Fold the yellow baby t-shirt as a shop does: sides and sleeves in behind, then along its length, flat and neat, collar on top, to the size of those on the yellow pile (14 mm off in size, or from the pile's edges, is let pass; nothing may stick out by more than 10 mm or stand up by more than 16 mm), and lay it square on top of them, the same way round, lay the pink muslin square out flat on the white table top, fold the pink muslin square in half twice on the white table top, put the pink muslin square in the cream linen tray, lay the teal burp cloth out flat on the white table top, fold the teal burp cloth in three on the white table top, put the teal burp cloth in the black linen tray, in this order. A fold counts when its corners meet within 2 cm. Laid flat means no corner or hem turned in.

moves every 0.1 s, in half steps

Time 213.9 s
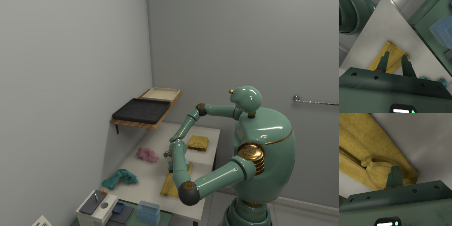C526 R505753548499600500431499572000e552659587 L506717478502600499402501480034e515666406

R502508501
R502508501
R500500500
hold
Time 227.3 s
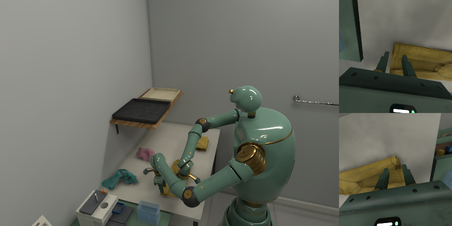C526 R511743483492599507469505405036e546663538 L483743488508600501532496595035e519695428

R501504498 L502504501
R501510498 L502508501
R501514498e503522499 L500512500
R500516500 L501516498
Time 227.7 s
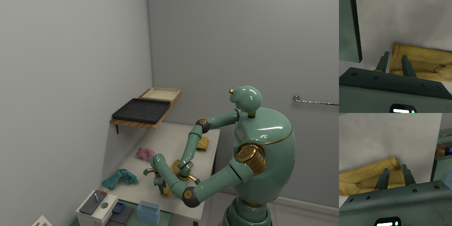C526 R511745482492599508469505405036e546666538 L483745488508600501532496595035e520696429

R500518500e504526500 L503518499
R501518498 L502518501
R501518498e506528499 L502518501
R501518498500498500500 L502518501
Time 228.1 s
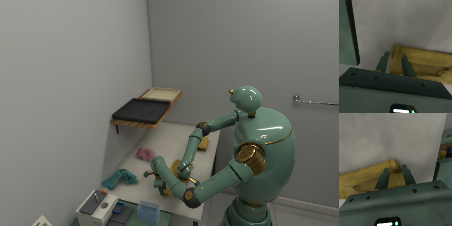C526 R511749482492599508469505405036e547671538 L484749488508600501532496595035e521698429

R500516500e507526500 L502516501
R500514500 L499514502
R500512500 L500510500502500501500
R501510498e506516499 L501508498
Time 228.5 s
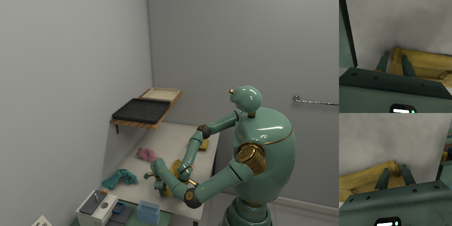C526 R511752482493599507469505405036e549675537 L483752488509600502532496595035e522699430

hold
hold
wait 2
R500500500 L500500500
R500502500 L502502501
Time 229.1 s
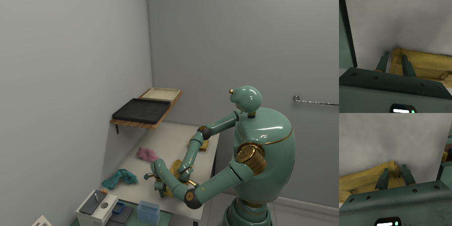C526 R511753482493599507470505405036e549677537 L483753488508600502532495595035e522700430

R501504498 L502504501
R500504500 L502504501
R500504500 L501504498
L501506498
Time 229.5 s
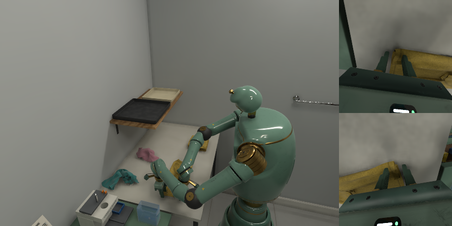C526 R510754482493599508469505405036e549677537 L484754488508600502532495595035e522700430

R502504501498500499495 L502504501500500500496
R501504503 L502504504
R501504506500500500496 L502504504498500499495
R501502506 L502504504
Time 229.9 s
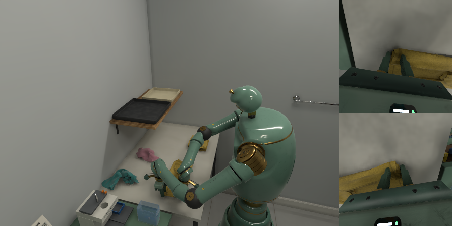C526 R511754482493599507470505405027e549677537 L484754489508600502532495595027e522700430

R501504506499500502493 L502506504498500499493
R501504506 L504504505
R501504506500500500497 L502504504500500500497
R502504508 L501504506
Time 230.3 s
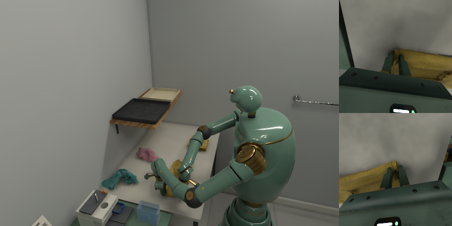C526 R511754483493599507470505405017e549677539 L484754490508600502532495595017e522700431

R502504508500500500494 L504504505500500500495
R502504508 L503504507
R501504506500500500497 L503504507498500499497
R501504506
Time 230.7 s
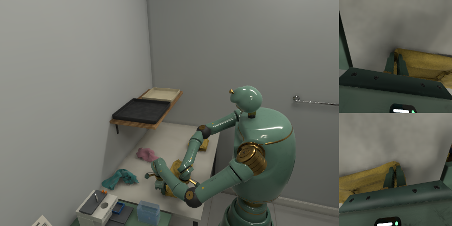C526 R511754484493599507470505405007e548677540 L484754491509600502532495595009e522700432

R500504507500500500497 L502504504500502500497
R502504508 L503504507
R502504508
L502504504
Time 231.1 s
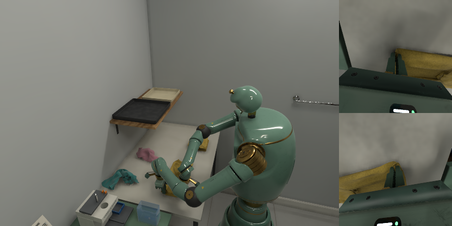C526 R512754485492599507470505405003e548676542 L485754492508600503532495595005e522700433

hold
R501504503500502500490
L502502501
hold
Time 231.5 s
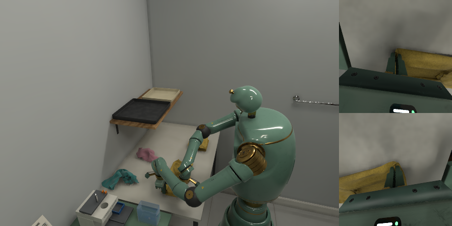C526 R512754486492599507469504405003e548676542 L485754492508600502532495595005e522700433

L500504500
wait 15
R501506503
hold
R501504503
hold
L502504501
hold
hold
hold
hold
hold
hold
hold
hold
hold
hold
hold
hold
hold
L500502500
L500504500
hold
hold
hold
hold
hold
hold
hold
hold
hold
hold
hold
hold
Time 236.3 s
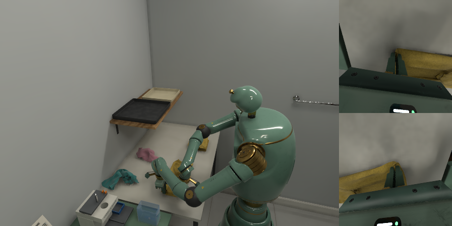C526 R512754486492599507469504405003e548676542 L485754492509600503532495595005e522700433

R500500500501500498514
R500500500501500498509
R498500499503500499500
R499496497503500499506
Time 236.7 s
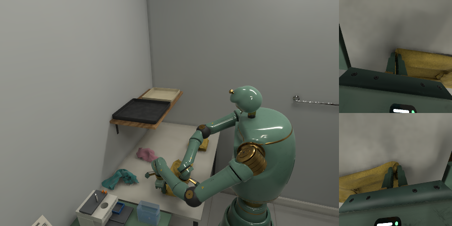C526 R512753485493599508469506405015e548676541 L485754492509600503532495595005e522700433

R498496496503500499500
R497496493503500499506
R497496491503500499500e506512483
R497496491503500499506e513530484
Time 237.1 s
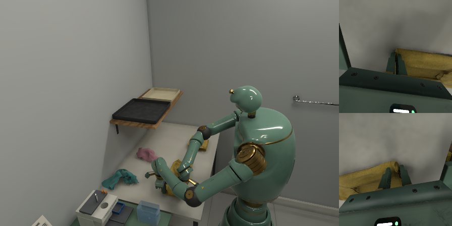C526 R511752484494599510469508405030e549677538 L485754492509600503532495595005e522700433

R499498490503498499500e520550487
R500500496503500499500e528560487
R500502500503502499500e523550491
R501504503e516530494
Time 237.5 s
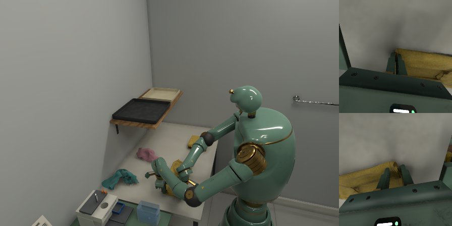C526 R511752483495599512469510405030e554687535 L485754492509600503532495594005e522700433

R501502503
hold
hold
hold
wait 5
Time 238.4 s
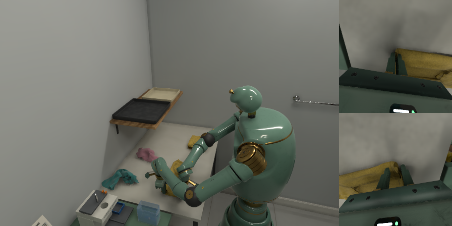C526 R511753483495599512469510405030e554688535 L485754492509600503532495595005e522700433

Re494490501
hold
R499502502
hold
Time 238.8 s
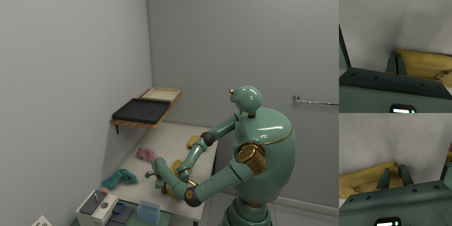C526 R511753484495599512469510405030e554687536 L485754492509600503532495595005e522700433

R500504500
R500504500
R500504500
R501506503e507512497
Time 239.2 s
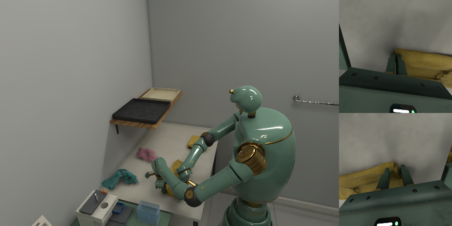C526 R511754484495599512469510405030e554688535 L485754492509600503532495595005e522700433

hold
R500500500 L500500500
hold
hold
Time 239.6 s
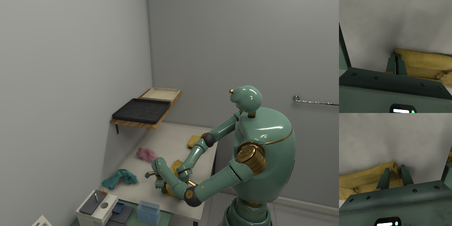C526 R511754484495599512469510405030e555689535 L485754492509600502532495595005e522700433

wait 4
R502500501
R502502501
R502504501
R500504500500500500496
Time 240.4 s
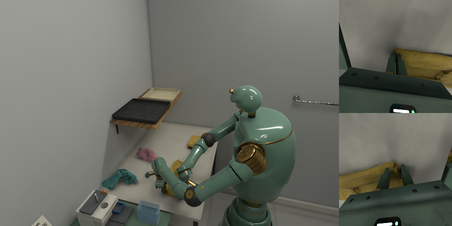C526 R511754484495599512469510405030e555689535 L485753492509600502532495595005e522700433

R501506503
R501506506501500498495
R503504507
R503504507500500500493
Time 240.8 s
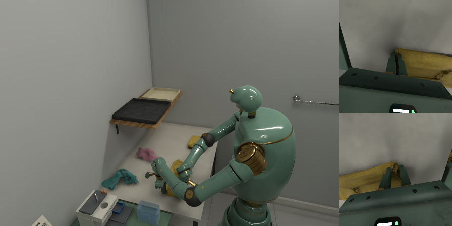C526 R511754484495599512469510405022e555689536 L485754492509600502532495594005e522700433

R502506508
R500506507502500501497
R502504508
R503504507500502500496
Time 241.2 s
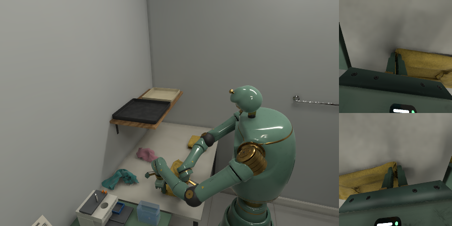C526 R511754485495599513469511405008e554689537 L485754492509600502532495594005e522700433

R502506508
R501506506500500500497
R503504507
R503504507
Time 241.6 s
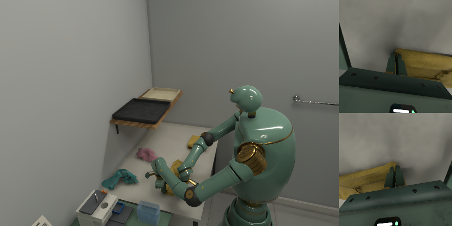C526 R512754486494599513469510405004e554689538 L485754492509600502532495594005e522700433

hold
R501506506
R501504503500500500490
R501504503
hold
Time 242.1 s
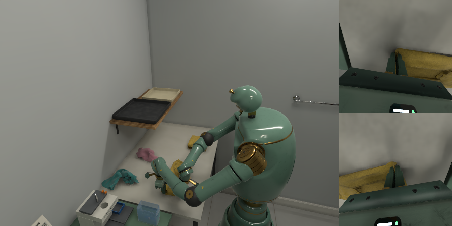C526 R512754486494599513469510405004e554689539 L485753492509600502532495594005e522700433

hold
R501506503
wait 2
R501500503 L502496501
R502496504499500502500 L501492503502500501500
R502490504498500503500e492492516 L501488503501500503500
R502486504498500503500 L501484503501500503500
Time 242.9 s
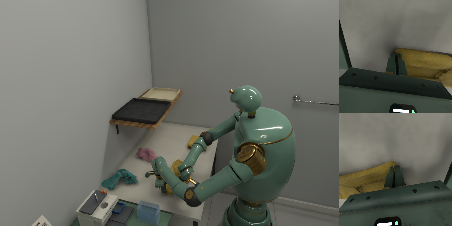C526 R512753487493599512469510405003e553689541 L485753492508600503532494594004e522699432

R502484501498500503500e489486517 L502482501501500503500
R502482501497500505500 L502480501501500503500
R501480503498500506500 L502480504501500503500
R501478506500500504500e492480516 L501478506502500504500
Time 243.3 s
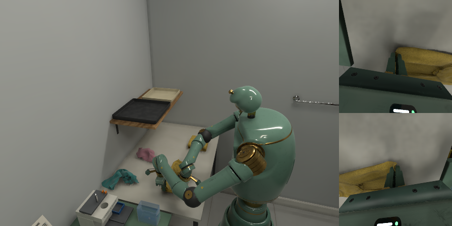C526 R512749487489599511469507405003e551686545 L485748493505600503533495594004e521698431

R502480504500500504500 L502480504502498504500
R502478504497500505500e491480518 L502478504500498504500
R503478507497500505500 L503478507498500503500
R501474513497500505500e490478527 L502474511498500503500
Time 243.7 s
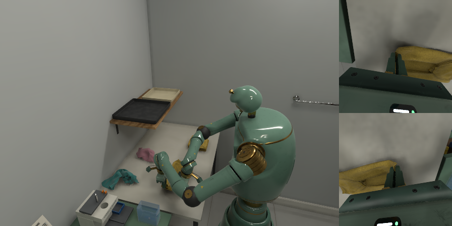C526 R512745488486599509469505405003e550682549 L485744494503600504532496595004e520696431

R505472515497500505500 L505472515497500505500
R505468518497500505500e487468535 L507470519497500505500
R507468519495500504500e489462536 L508468522497500505500
R506470523495500504500e492460538 L506468523497500505500
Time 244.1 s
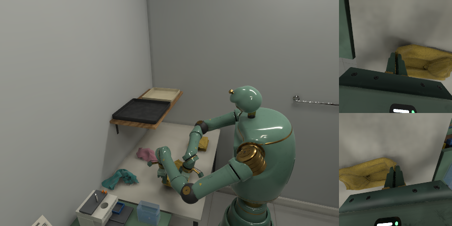C526 R513739492482598507469501405003e547676556 L486738497499600502532498595004e518694433

R508470524497500505500e494462539 L507470526496502507500
R510474525497498505500e495466537 L510472525494500506500
R509476527495498504500 L510474525495500504500
R508474529495500504500 L509474527495500504500
